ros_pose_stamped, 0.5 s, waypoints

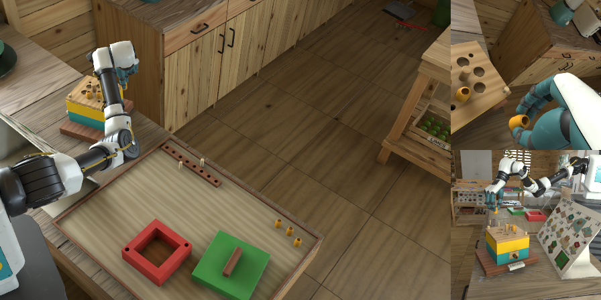R 525 -601 227, -1 0 -100, 91 -42 0, 15, tips 15 31 124, 24 61 125, 6 61 125, -10 43 55, -22 42 51. Base. Camera -723 -121 1288, 54 -43 -72, -53 -84 10
pose: {position: {x: 0.5247, y: -0.6014, z: 0.2269}, orientation: {x: -0.844, y: -0.536, z: 0.003, w: 0.000}}
gripper: {position: 0.0149}
thumb: {thumb_x: 0.0149, thumb_y: 0.0310, thumb_z: 0.1242}
index: {index_x: 0.0235, index_y: 0.0611, index_z: 0.1249}
middle: {middle_x: 0.0058, middle_y: 0.0606, middle_z: 0.1248}
ring: {ring_x: -0.0101, ring_y: 0.0427, ring_z: 0.0555}
little: {little_x: -0.0221, little_y: 0.0423, little_z: 0.0506}
base: {forward: 0.0000, left: 0.0000, turn_left: 0.000}

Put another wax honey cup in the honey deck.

pose: {position: {x: 0.5222, y: -0.6018, z: 0.2286}, orientation: {x: -0.844, y: -0.536, z: 0.001, w: -0.001}}
gripper: {position: 0.0000}
thumb: {thumb_x: 0.0159, thumb_y: 0.0413, thumb_z: 0.1210}
index: {index_x: 0.0227, index_y: 0.0567, index_z: 0.1234}
middle: {middle_x: 0.0060, middle_y: 0.0562, middle_z: 0.1230}
ring: {ring_x: -0.0103, ring_y: 0.0425, ring_z: 0.0556}
little: {little_x: -0.0215, little_y: 0.0419, little_z: 0.0510}
base: {forward: 0.0363, left: 0.0098, turn_left: 0.068}
